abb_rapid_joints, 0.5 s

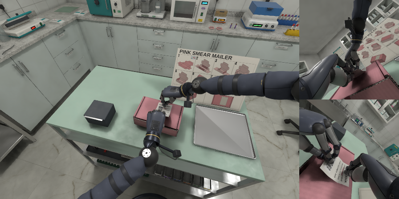R joints 90 34 -122 85 -46 18 129, 580 -83 956, 6 13 -99, 41 90 15, 0, tips 15 55 119, 23 46 124, 5 47 123, -10 43 56, -22 42 51. L joints 4 7 -52 102 -74 -42 77, 504 -57 980, 80 -16 -58, -56 14 -81, 0, tips 16 -36 124, 24 -47 125, 6 -49 124, -10 -43 56, -22 -42 51. Torso joints 807. Base. Head 0 49. Camera 128 0 1515, 66 0 -75, 0 -100 0
T_ROB_R: MoveAbsJ [90.2,34.1,-122.5,84.7,-45.7,17.6,129.0], vmax, fine, tool0;
T_ROB_R: g_MoveTo 0.0;
T_ROB_R: Set_thumb [15.3,54.9,119.4];
T_ROB_R: Set_index [22.8,46.4,123.5];
T_ROB_R: Set_middle [5.2,46.5,122.8];
T_ROB_R: Set_ring [-10.0,43.0,56.3];
T_ROB_R: Set_little [-21.9,41.9,50.9];
T_ROB_L: MoveAbsJ [4.2,7.1,-52.1,102.2,-74.2,-41.5,77.0], vmax, fine, tool0;
T_ROB_L: g_MoveTo 0.0;
T_ROB_L: Set_thumb [16.1,-36.2,124.0];
T_ROB_L: Set_index [24.1,-46.7,124.6];
T_ROB_L: Set_middle [6.1,-48.5,123.9];
T_ROB_L: Set_ring [-10.1,-43.5,55.6];
T_ROB_L: Set_little [-22.0,-41.8,50.9];
Set_torso [806.6];
Set_base [0.0,0.0,0.0];
Set_head [0.1,48.9];

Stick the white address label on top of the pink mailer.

T_ROB_R: MoveAbsJ [87.6,33.6,-121.3,82.6,-45.5,17.8,127.1], vmax, fine, tool0;
T_ROB_R: Set_thumb [20.5,80.3,101.8];
T_ROB_R: Set_index [18.4,31.8,115.6];
T_ROB_R: Set_middle [4.4,32.4,113.6];
T_ROB_R: Set_ring [-10.1,43.2,56.9];
T_ROB_R: Set_little [-21.5,42.0,51.4];
T_ROB_L: MoveAbsJ [4.5,7.0,-52.0,101.9,-73.8,-41.4,76.9], vmax, fine, tool0;
T_ROB_L: Set_thumb [18.2,-47.0,120.1];
T_ROB_L: Set_index [22.1,-42.0,122.5];
T_ROB_L: Set_middle [6.1,-45.3,122.8];
T_ROB_L: Set_ring [-10.4,-42.9,55.8];
T_ROB_L: Set_little [-21.3,-41.0,51.2];
Set_head [0.2,48.8];
